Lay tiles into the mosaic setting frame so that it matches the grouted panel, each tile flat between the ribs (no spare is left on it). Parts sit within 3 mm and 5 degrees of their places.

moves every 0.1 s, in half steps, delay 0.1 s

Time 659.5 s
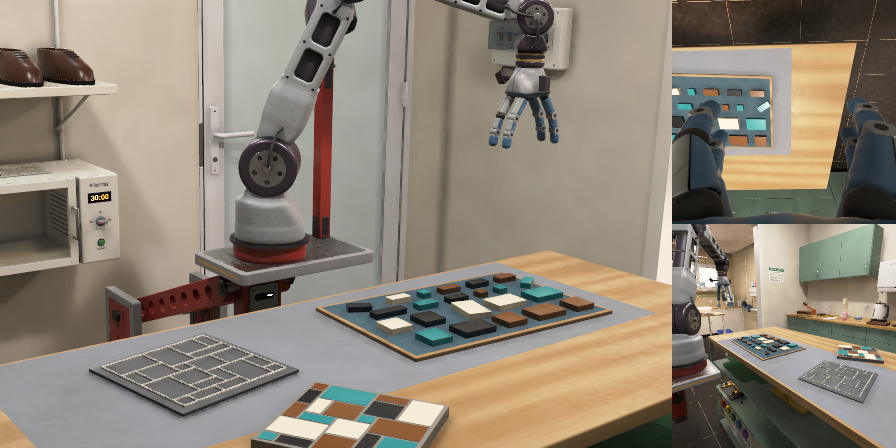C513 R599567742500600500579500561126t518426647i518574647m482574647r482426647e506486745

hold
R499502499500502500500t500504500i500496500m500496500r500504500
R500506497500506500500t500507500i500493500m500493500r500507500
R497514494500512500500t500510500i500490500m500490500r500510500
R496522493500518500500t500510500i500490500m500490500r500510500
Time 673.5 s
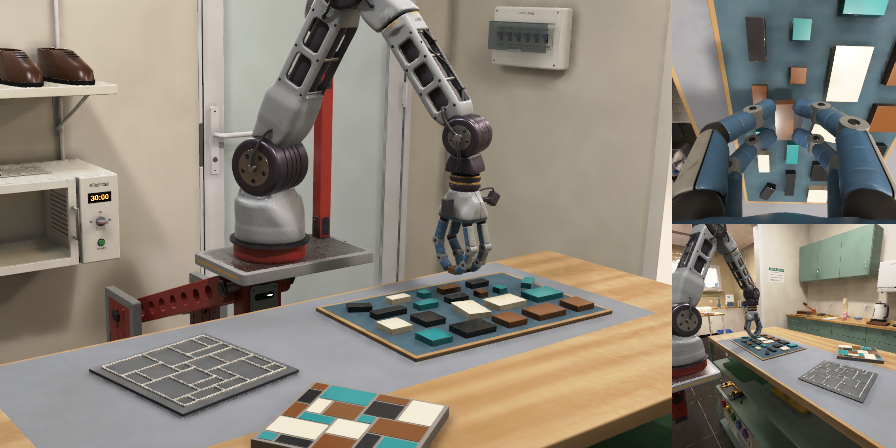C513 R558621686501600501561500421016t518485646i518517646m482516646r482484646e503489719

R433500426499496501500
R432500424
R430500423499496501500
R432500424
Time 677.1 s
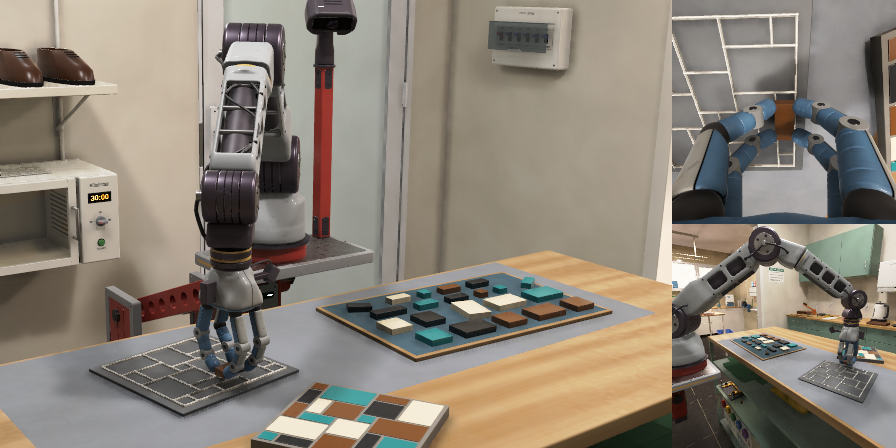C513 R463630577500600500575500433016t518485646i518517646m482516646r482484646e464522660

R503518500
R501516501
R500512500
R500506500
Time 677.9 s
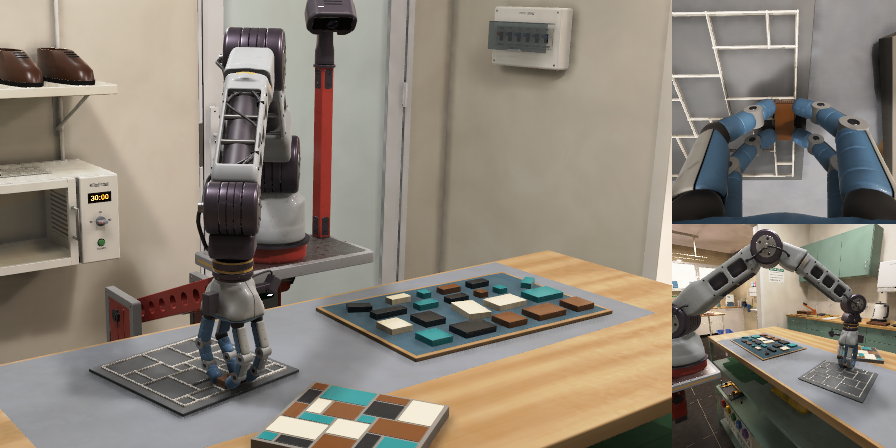C513 R463634577500600501575501434016t518485646i518517646m482516646r482484646e464524659

Rt500500499i500501500m500500501r500501500
Rm500501500r500499500
Rt500499500i500501500
Rt500499500m500501499r500499500
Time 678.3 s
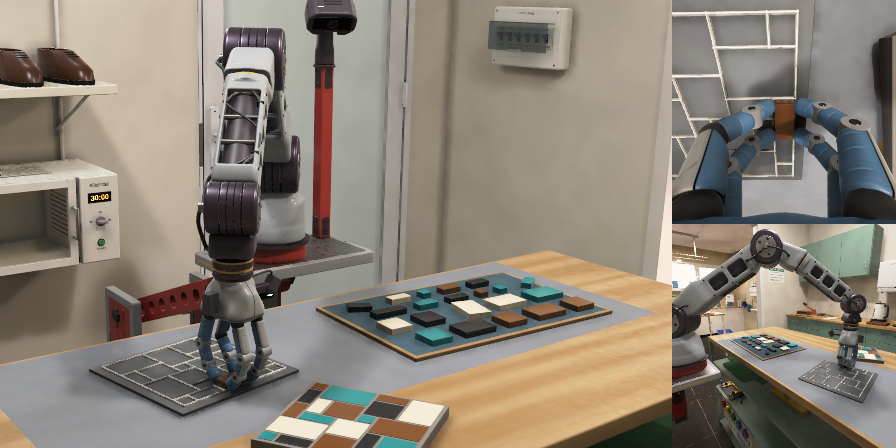C513 R463634577500600501575501434019t518484646i518518646m482518647r482483646e464524659

Rt500499500i500501500r500499500
Rt500495500i500505500m500505500r500495500
Rt500495500
Rt500495500
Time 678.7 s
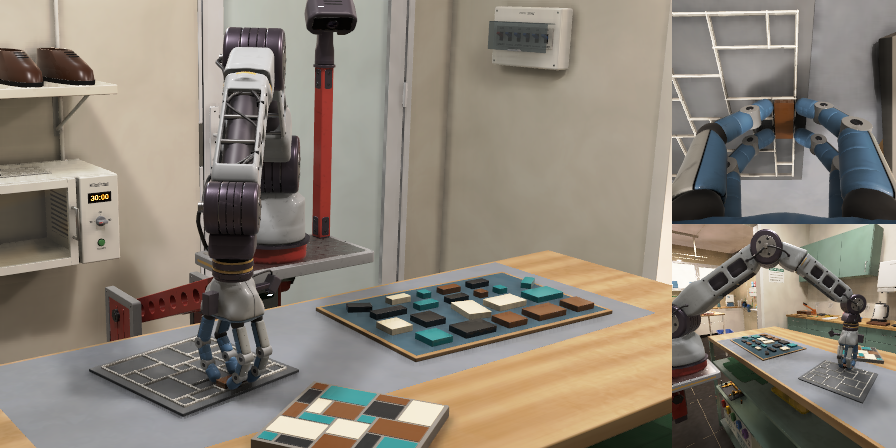C513 R463634577500600500575501434027t518479646i518522646m482521646r482479646e464524659

Rm500502500
Rr500499500
Rm500501500
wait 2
R500492500
R500482500
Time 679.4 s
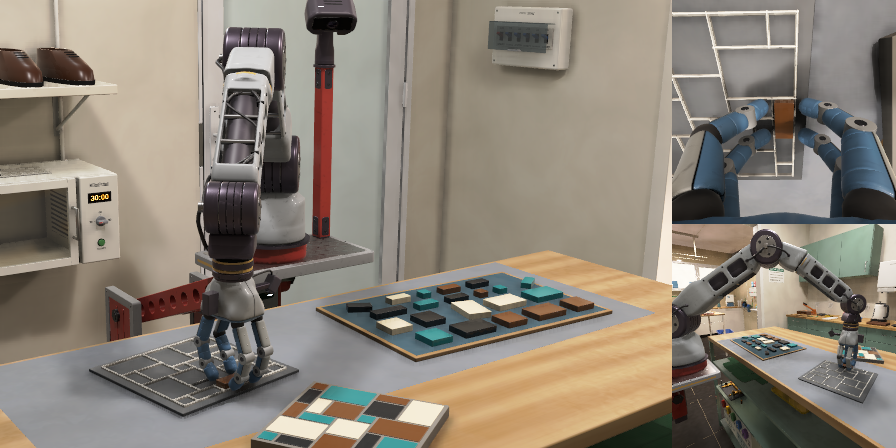C513 R463634577500600501575501434031t518477646i518523646m482523646r482477646e464524659

R500466500
R503458503
R514452517
R530456535500502500500
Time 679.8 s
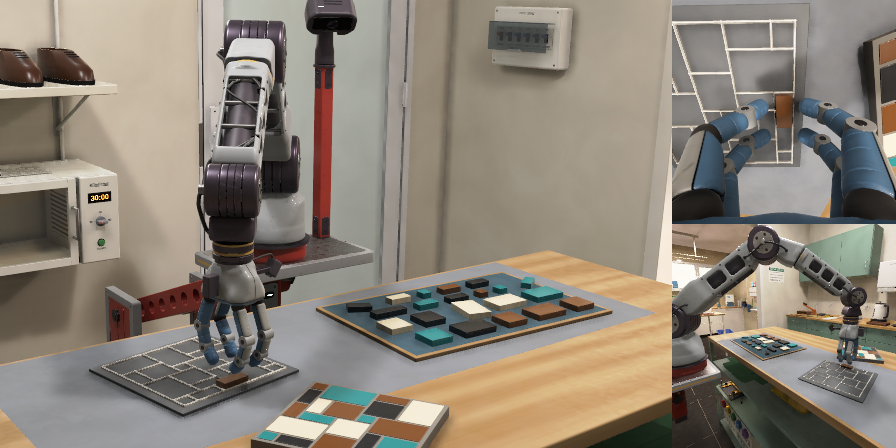C513 R464626578500600500575500434031t518477646i518523646m482523646r482477646e464521661

R548472557500504500500
R559492571500504500500
R565500578500504500500
R565500578500504500500
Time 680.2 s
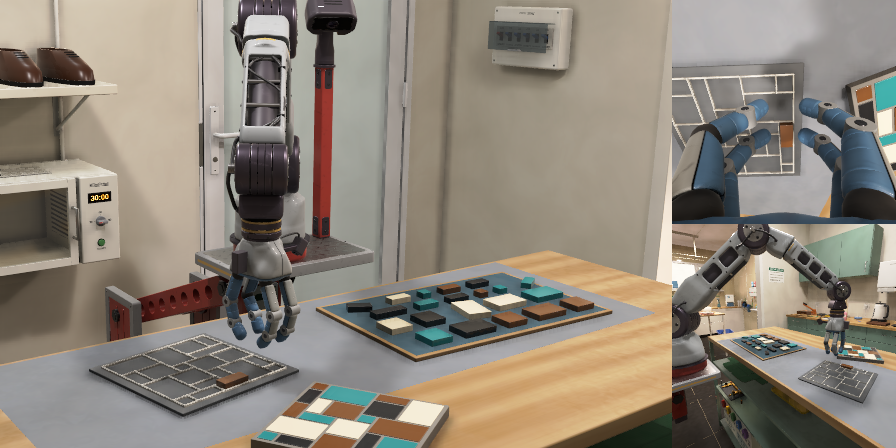C513 R474622590500600500574500432031t518477646i518523646m482523646r482477646e469511670

R565502578501504499500
R567502577501504499500
R567500577500504500500
R567498577500504500500
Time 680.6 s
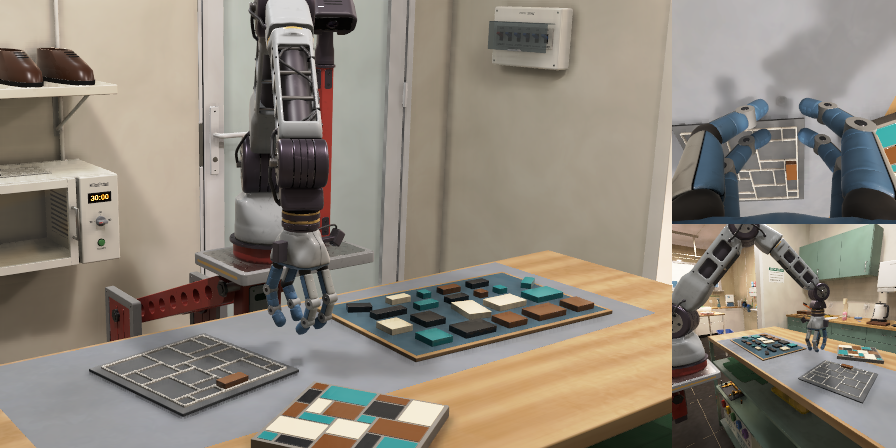C513 R490622609500600499571500430031t518477646i518523646m482523646r482477646e477500682

R565498578501504499500
R567498580501504499500
R567500580501504499500
R568500579501504499500
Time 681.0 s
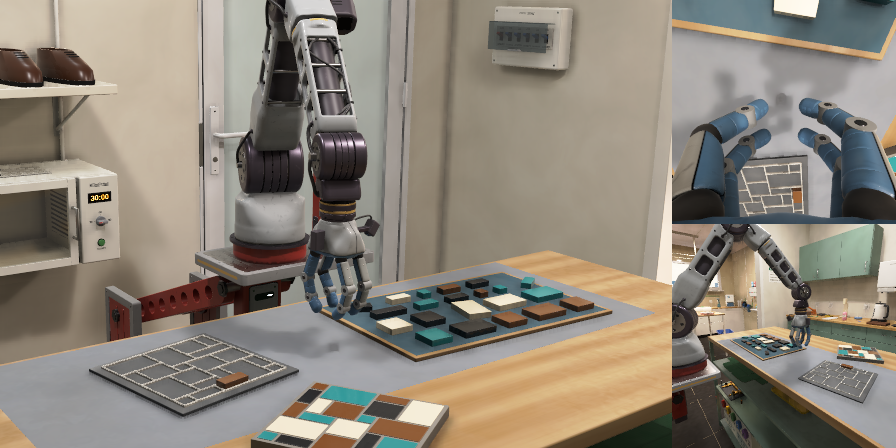C513 R504622626500600500569500427031t518477646i518523646m482523646r482477646e483495692

R567500577501504499500
R565498578500504500500
R565500578500504500500
R565500578501504499500
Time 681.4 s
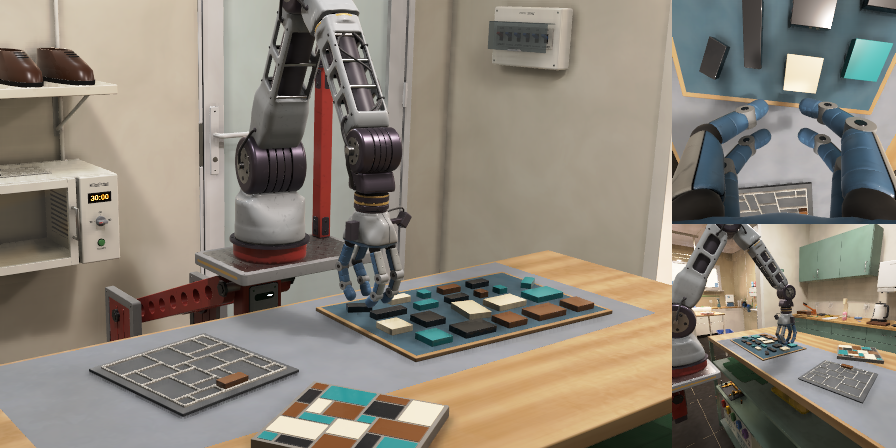C513 R519622643500600499567500425031t518477646i518523646m482523646r482477646e488491702

R565500578503504500500
R565500578501504499500
R565500578501504499500
R565500578500504500500
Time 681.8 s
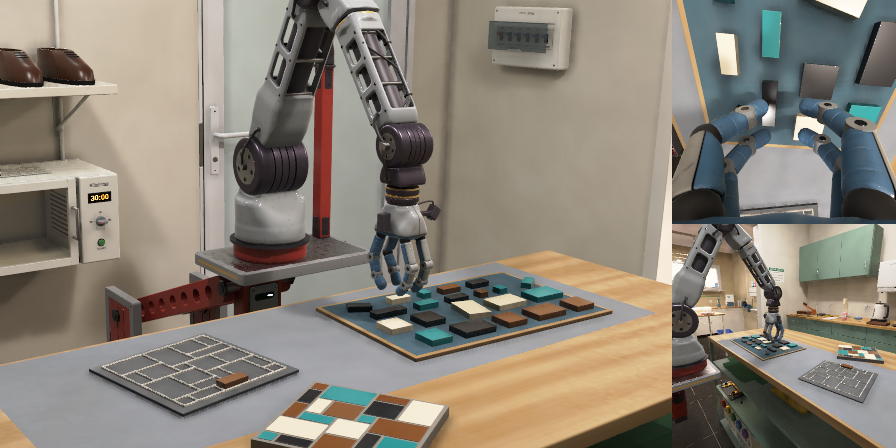C513 R531622658500600500565500424031t518477646i518523646m482523646r482477646e492489708

R567502580500504500500
R567500580501504499500
R565500578501504499500
R567500577501504499500
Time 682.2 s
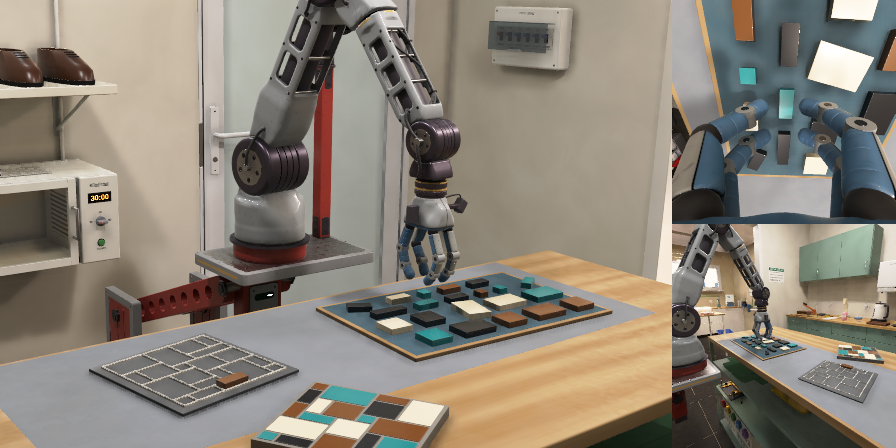C513 R545622675500600500562500422031t518477646i518523646m482523646r482477646e498488716

R568500579501504499500
R568500579501504499500
R565500578501504499500
R564502577501504499500
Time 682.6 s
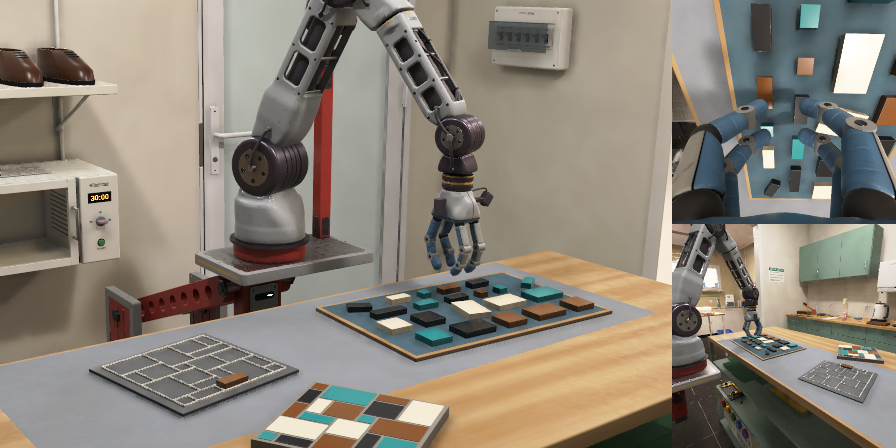C513 R561622694500600500559500420031t518477646i518523646m482523646r482477646e506489724

R561506574
R554512567500504500500
R538532544
R518550519
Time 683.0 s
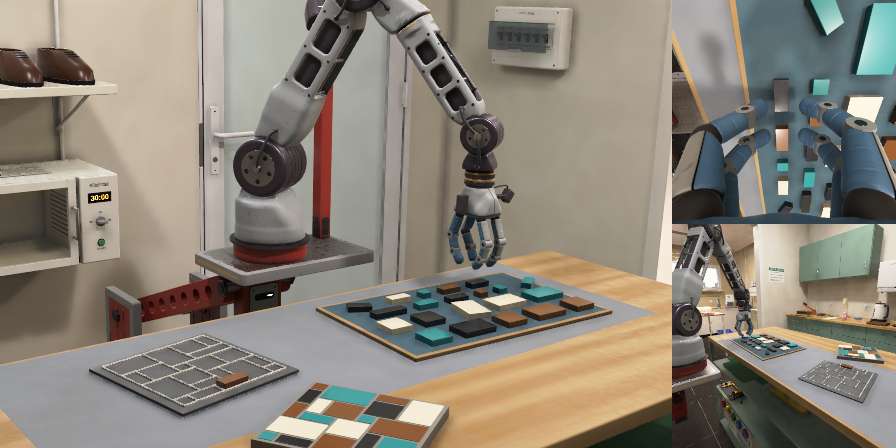C513 R572624707500600499557500418031t518477646i518523646m482523646r482477646e511490729

R504550504
R501538501501500499500
R500524500
R500512500
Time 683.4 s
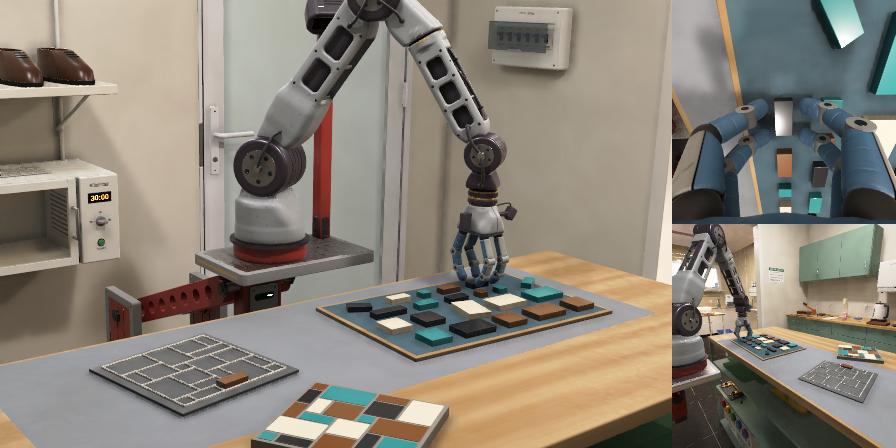C513 R573634708500600500557500418031t518477646i518523646m482523646r482477646e520495727

hold
hold
hold
Rt500502500i500498500m500497500r500503500
Rt500504500i500496500m500496500r500505500
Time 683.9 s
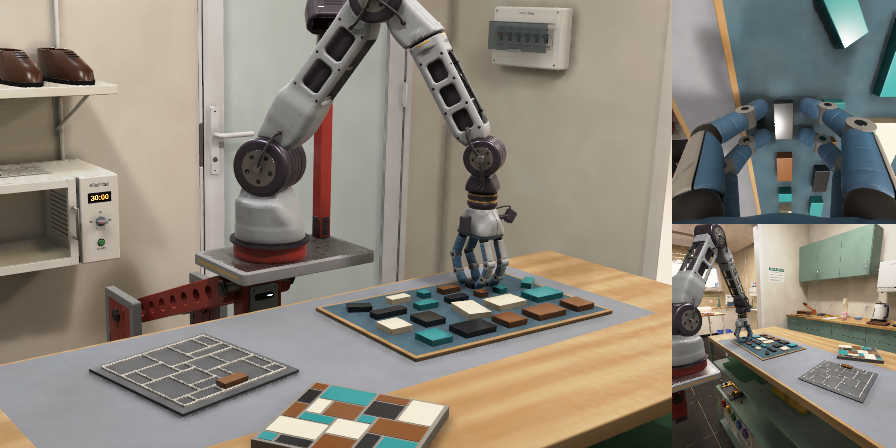C513 R573634708500600500557500418030t518477646i518523646m482523646r482477646e520496727

Rm500496500
Rt500504500i500496500m500496500r500505500
Rt500503500i500496500m500496500r500503500
Rt500501500i500499500m500499500
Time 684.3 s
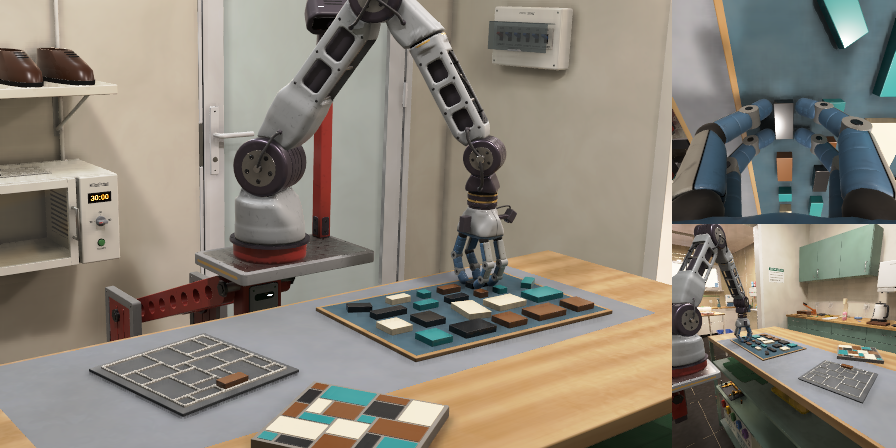C513 R573634708500600500557500418022t518481646i518519646m482519646r482482646e520496727

Rt500503499i500495499m500494498r500506498
Rt500506498i500490497m500489496r500511496
Rt500508497i500488496m500487495r500513495
Ri500490496
Rm500489496
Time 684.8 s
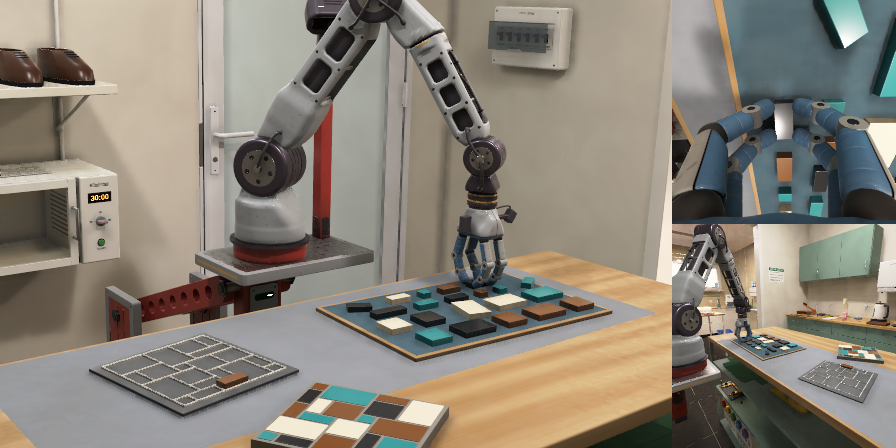C513 R573634708500600500557500418017t518484646i518516646m482516646r482484646e520496727

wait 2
R500492500
R500482500
R500468500
R497456497
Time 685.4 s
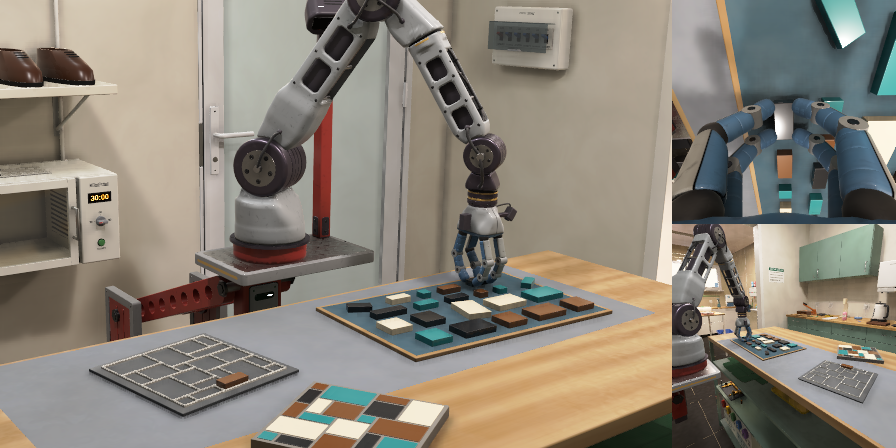C513 R573632708500600500557500418017t518484646i518516645m482516646r482484646e517494728

R485450484
R471454467500498500500
R455472446
R444490432501496501500
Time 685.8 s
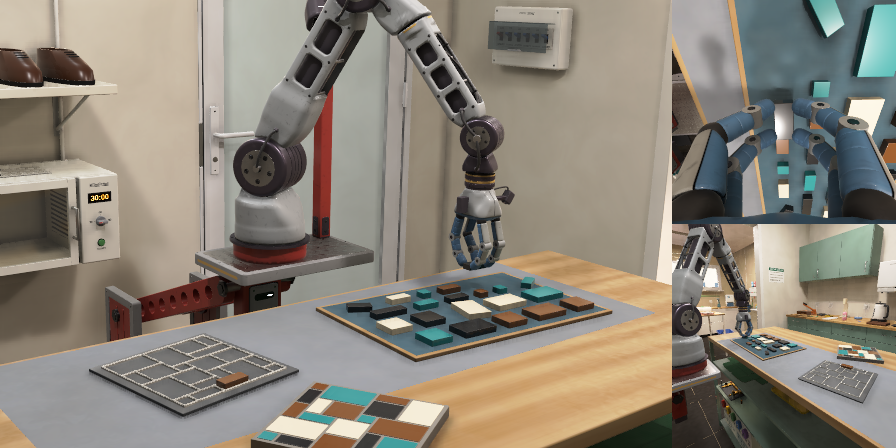C513 R569622703500600500558500419017t518484646i518516645m482516646r482484646e508489727

R437498424
R433500423499496501500
R433500423499496501500
R433500423499496501500
